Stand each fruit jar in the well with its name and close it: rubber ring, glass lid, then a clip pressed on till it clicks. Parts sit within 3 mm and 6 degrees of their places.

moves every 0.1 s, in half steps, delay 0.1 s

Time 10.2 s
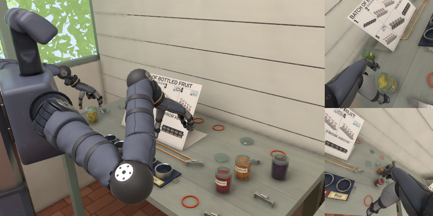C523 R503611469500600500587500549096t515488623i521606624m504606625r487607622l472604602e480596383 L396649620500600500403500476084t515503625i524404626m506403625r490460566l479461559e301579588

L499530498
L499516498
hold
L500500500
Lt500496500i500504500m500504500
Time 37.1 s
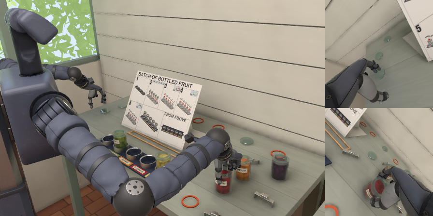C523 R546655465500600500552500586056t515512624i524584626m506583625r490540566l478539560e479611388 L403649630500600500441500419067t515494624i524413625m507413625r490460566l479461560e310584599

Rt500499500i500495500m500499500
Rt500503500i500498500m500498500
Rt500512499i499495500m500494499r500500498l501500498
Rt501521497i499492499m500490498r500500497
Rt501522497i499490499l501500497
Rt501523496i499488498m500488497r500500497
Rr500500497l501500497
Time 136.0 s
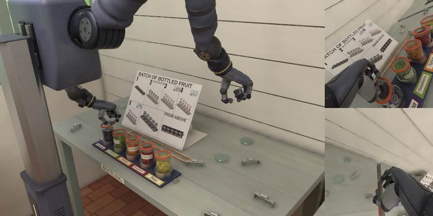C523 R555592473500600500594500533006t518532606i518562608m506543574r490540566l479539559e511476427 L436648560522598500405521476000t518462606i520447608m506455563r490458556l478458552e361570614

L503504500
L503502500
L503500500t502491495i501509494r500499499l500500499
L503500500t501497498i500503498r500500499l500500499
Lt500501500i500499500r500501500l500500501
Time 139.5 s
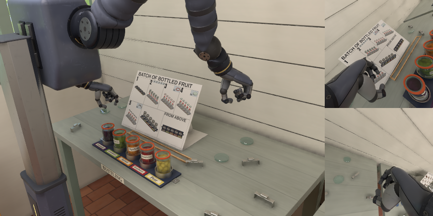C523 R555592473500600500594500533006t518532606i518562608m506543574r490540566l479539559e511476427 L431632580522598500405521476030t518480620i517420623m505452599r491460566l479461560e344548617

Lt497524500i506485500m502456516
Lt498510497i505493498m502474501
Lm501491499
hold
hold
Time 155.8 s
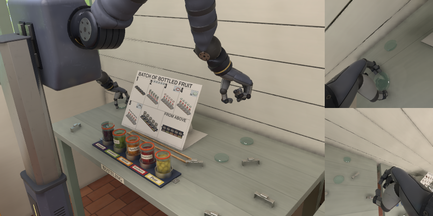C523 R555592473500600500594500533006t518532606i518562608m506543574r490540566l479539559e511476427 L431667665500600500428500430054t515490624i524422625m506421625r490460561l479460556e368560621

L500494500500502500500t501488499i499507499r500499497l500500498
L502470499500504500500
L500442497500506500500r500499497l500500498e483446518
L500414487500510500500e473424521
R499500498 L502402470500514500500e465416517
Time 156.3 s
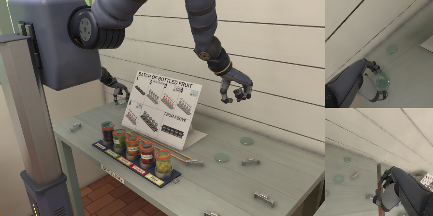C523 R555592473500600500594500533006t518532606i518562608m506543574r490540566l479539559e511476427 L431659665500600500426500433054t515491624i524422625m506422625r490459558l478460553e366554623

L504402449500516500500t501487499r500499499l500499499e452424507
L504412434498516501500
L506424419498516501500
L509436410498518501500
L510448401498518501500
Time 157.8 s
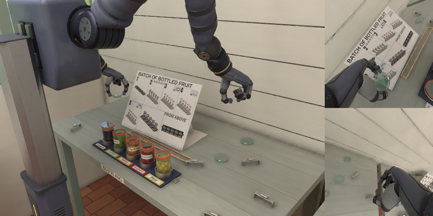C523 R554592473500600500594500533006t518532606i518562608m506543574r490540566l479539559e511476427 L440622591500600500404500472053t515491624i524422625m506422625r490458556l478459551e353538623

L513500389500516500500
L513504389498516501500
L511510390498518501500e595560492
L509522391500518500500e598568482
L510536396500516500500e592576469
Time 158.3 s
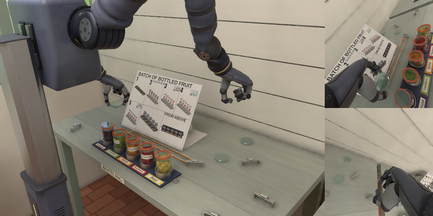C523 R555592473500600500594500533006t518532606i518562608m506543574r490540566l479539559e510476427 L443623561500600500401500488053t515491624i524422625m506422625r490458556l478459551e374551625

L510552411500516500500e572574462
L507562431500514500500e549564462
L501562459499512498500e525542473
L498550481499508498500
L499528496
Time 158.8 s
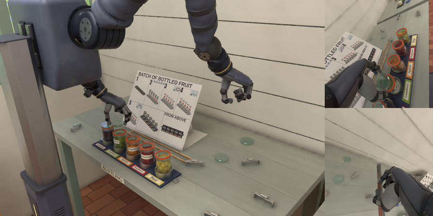C523 R555592472500600500594500533006t518532606i518562608m506543574r490540566l479539559e511476427 L445638542500600500400500501053t515491624i524422625m506422625r490458556l478459551e392568616

L498508501500502500500
hold
L500500500
hold
hold
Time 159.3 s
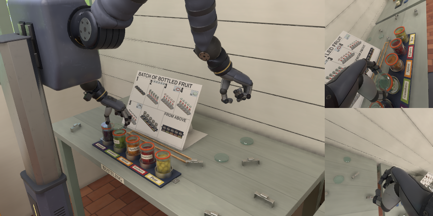C523 R555592473500600500594500533006t518532606i518562608m506543574r490540566l479539559e511476427 L445640542500600500400500502053t515491624i524422625m506422625r490458556l478459551e392570616

L503512500503500500500
L507524499
L506526498503500500500
L502520499t501490500i499505500m500504499r500499499
Lt500497500i500502500m500502500r500499500
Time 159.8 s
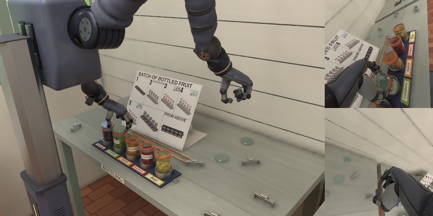C523 R555592473500600500594500533006t518532606i518562608m506543574r490540566l479539559e511476427 L446644542500600502400500502054t515491624i524422625m506422625r490458556l478459551e393572614

L498504501t500501500i500499500m500499500r500501500
Lt500502500i500498500m500498500r500501500
Lt500503500i500497500m500496500
Lt500504500i500496500m500496500
Lt500505500i500491500m500492500r500501502l500501501
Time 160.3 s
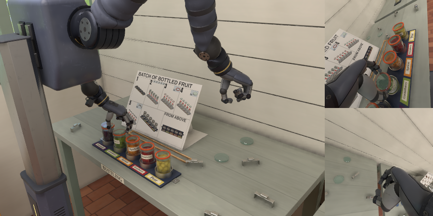C523 R554592473500600500594500533006t518532606i518562608m506543574r490540566l479539559e511476427 L446645542500600502400500502060t515494624i524420625m506418625r490458556l478459551e392573614

Lt500501500r500501506l501502505
Lr500501505l500501504
Ll500501503
Lr500500502l500500502
Lr500500502
Ll501500502
Lr500500502
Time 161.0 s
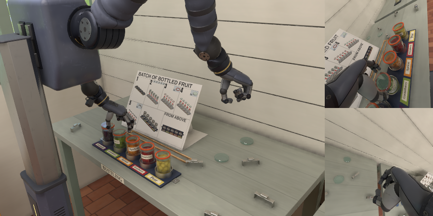C523 R555592473500600500594500533006t518532606i518562608m506543574r490540566l479539559e511476427 L446645542500600502400500502069t515496624i524411625m507411625r490460563l478461557e392573614

Lr500500502l500500502
L500496500t500503500i499497500m500497500r500500502l500500502
L498472504500498500500r500500502
L493448513500494500500e493474518
L476448544500488500500i500499500e463458531
L460464576500484500500e422446540
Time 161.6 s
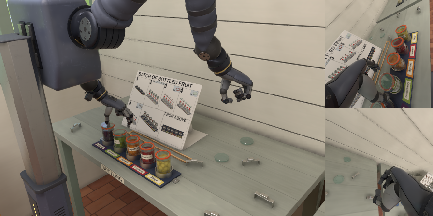C523 R555592473500600500594500533006t518532606i518562608m506543574r490540566l479539559e511476427 L445638544500600502400500500074t515498624i523409625m507409625r490460566l479461560e391570615

L451482596500480500500e397438537
L449494600500480500500e388436526
L449500600500480500500
L450500599500480500500e374444497
L450500599500480500500
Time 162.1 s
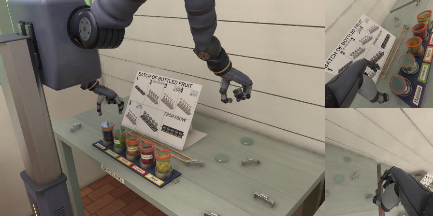C523 R554592473500600500594500533006t518532606i518562608m506543574r490540566l479539559e511476427 L432635570500600502402500481075t515498624i523408626m507409625r490460566l479461560e365554623

L449500600500480500500
L450500602500480500500
L450500602500480500500
L453502602500482500500
L456504603500482500500
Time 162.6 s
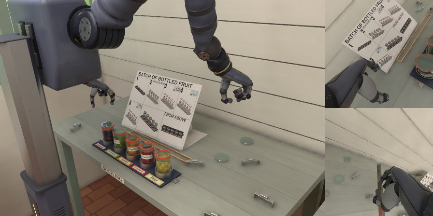C523 R554592473500600500594500533006t518532606i518562608m506543574r490540566l479539559e511476427 L418635597499600501407500463075t515498624i523408626m507409625r490460566l479461560e338540616

L462504605500480500500
L468506609500480500500
L476508610500480500500
L483512609500480500500
L496516609500480500500
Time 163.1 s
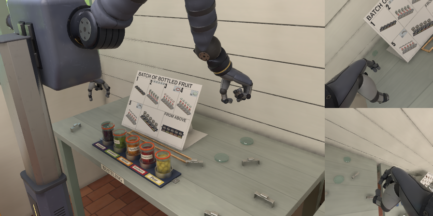C523 R554592473500600500594500533006t518532606i518562608m506543574r490540566l479539559e511476427 L409637626499600501415500447075t515498624i523408626m507409625r490460566l479461560e329534611

L511520608500480500500e542510528
L530524604502480499500
L544526600502480499500
L559532586500480500500
L573534575501480502500
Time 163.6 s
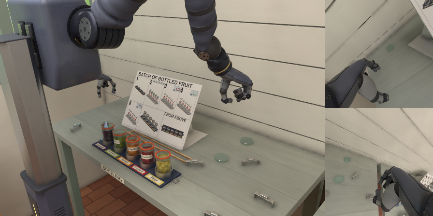C523 R554592473500600500594500533006t518532606i518562608m506543574r490540566l479539559e511476427 L415643654500600500426500432075t515498624i523408626m507409625r490460566l479461560e341537618

L582536563501480502500e603538529
L587538557500480500500e607536521
L593538552502480499500e615538512
L596536545503480500500
L600534534501480502500
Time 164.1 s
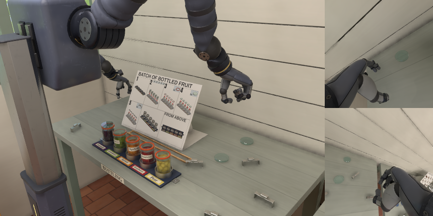C523 R554592473500600500594500533006t518532606i518562608m506543574r490540566l479539559e511476427 L438653671500600500440500420075t515498624i523408626m507409625r490460566l479461560e369546626

L602532517500482500500
L599522487
L586514461501496502500
L567508456e548510483
L547504466
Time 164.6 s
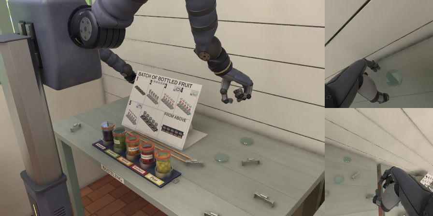C523 R555592473500600500594500533006t518532606i518562608m506543574r490540566l479539559e511476427 L463659670500600499449500414075t515498624i523408626m507409625r490460566l479461560e396556622

L524500482
hold
hold
hold
L503518498
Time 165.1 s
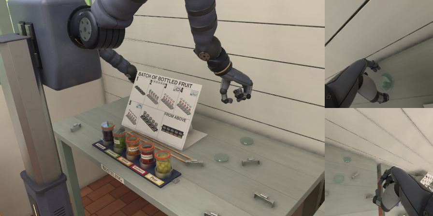C523 R555592473500600500594500533006t518532606i518562608m506543574r490540566l479539559e511476427 L467659667500600500449500414075t515498624i523408626m507409625r490460566l479461560e401556620

L508534494
L508540494
L503534500
L498522501
hold
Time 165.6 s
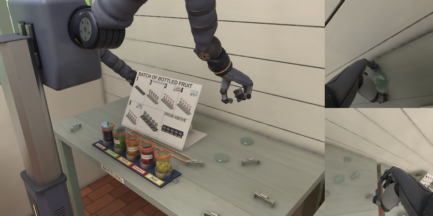C523 R555592473500600500594500533006t518532606i518562608m506543574r490540566l479539559e511476427 L469667666500600500449500414075t515498624i523408626m507409625r490460566l479461560e405563616

hold
Lt500496500i500504500m500504500
Lt500495500m500505500
Lt500495500i500504500m500505500
Lt500495500i500504500m500505500
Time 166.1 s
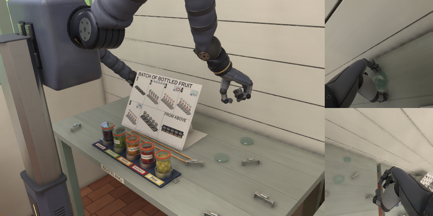C523 R555592473500600500594500533006t518532606i518562608m506543574r490540566l479539559e511476427 L468667666500600500449500414068t515495624i523412626m507412625r490460566l479461560e406564615

Lt500495500i500504500m500505500
Lt500495500i500504500m500505500
Lt500496500i500505500m500505500
Lt500496500i500505500m500501500
Lt500501500i500505500
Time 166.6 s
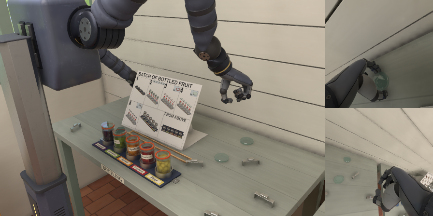C523 R554592473500600500594500533006t518532606i518562608m506543574r490540566l479539559e511476427 L468667666500600500449500414056t515489624i523418626m506418625r490460566l479461560e406564615

Li500505500m500499500
Lt500496500i500501500m500502500
Lt501490500i500502500m500504500r500500498l500500498
Lt501485499i500503499m500506499r500500497l501500497
Lt501487499i500505499
Li499506500m500507499r500500497l501499497
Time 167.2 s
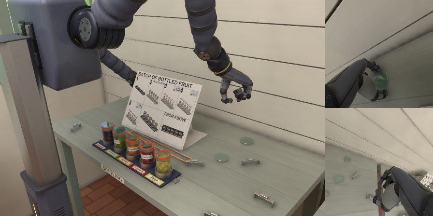C523 R554592473500600500594500533006t518532606i518562608m506543574r490540566l479539559e511476427 L468667666500600500449500414054t515488625i524420626m507418625r490460564l479461558e406564615

Li499507500r500500497
Lt500488499l500500498
Lr499500497l500500498
hold
L498498501i500506499r500499497l500499498
L486486511
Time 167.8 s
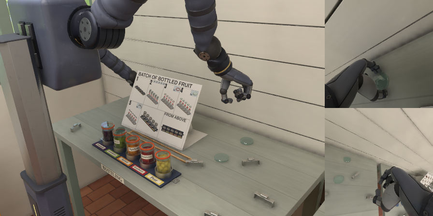C523 R555592473500600500594500533006t518532606i518562608m506543574r490540566l479539559e511476427 L468667666500600500449500414053t515488625i524420626m507419625r490460559l479460554e406564615

L467474523
L441476538r500499498l500499498e455470527
L417484544499502498500e445474527
L403480525500508500500
L399470494500514500500r499498499
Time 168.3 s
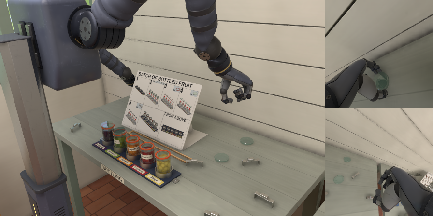C523 R555592473500600500594500533006t518532606i518562608m506543574r490540566l479539559e511476427 L457663673500600500448500414053t515488625i524421625m507419625r490458556l478458551e396558621

L402460472499516498500
L405458460499516498500
L411456450500518500500
L413456443498518501500
L419458438498518501500e398452483
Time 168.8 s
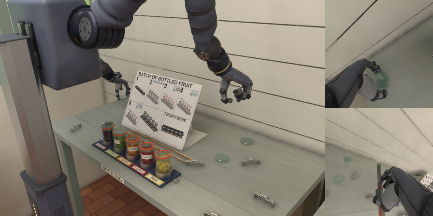C523 R554592473500600500594500533006t518532606i518562608m506543574r490540566l479539559e511476427 L431653666500600501437501423053t515488625i524421625m507419625r490457556l478458551e364548624

L426458434499518498500e406454477
L436462421497518500500
L450464410498518501500
L468468400498518501500
L483472397498518501500
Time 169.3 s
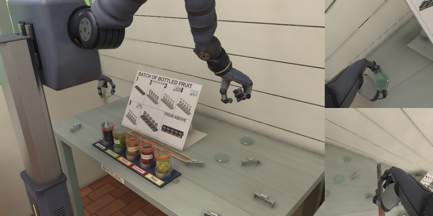C523 R554592473500600500594500533006t518532606i518562608m506543574r490540566l479539559e511476427 L413642647500600500425500434053t515488625i524421625m507419625r490457556l478458551e339537617

L498478393500516500500
L511484393500516500500
L521488393497518500500
L528490395497518500500
L536490396500518500500
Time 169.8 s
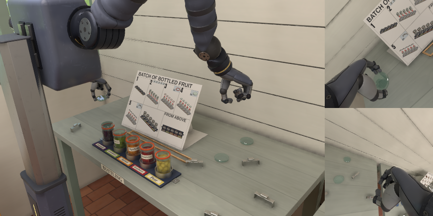C523 R554592473500600500594500533006t518532606i518562608m506543574r490540566l479539559e511476427 L413636618500600500415500447053t515488625i524421625m507419625r490457556l478458551e332535613

L542492397500518500500e544524524
L544496400498516501500
L548498402498516501500
L550500401498518501500
L551498402499518498500e586554519
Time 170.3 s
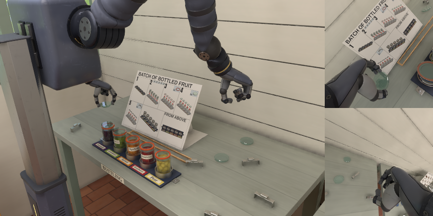C523 R554592473500600500594500533006t518532606i518562608m506543574r490540566l479539559e511476427 L425634591500600500408500461053t515488625i524421625m507419625r490457556l478458551e344543619

L551498402499518498500
L552498404500518500500
L554500403500516500500e608564495
L554500403500516500500e612562484
L552500404500518500500e609558474
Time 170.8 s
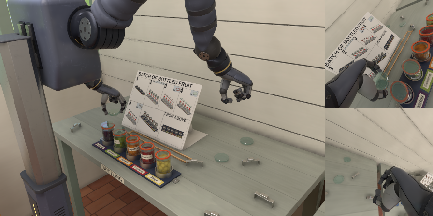C523 R554592473500600500594500533006t518532606i518562608m506543574r490540566l479539559e511476427 L439634564500600500403500476053t515488625i524421625m507419625r490457556l478458551e369560621

L552498404500518500500e607554465
L552498404500516500500e605550456
L552500404500516500500e599544448
L550506408499516498500e588538444
L545514417499516498500e574532445
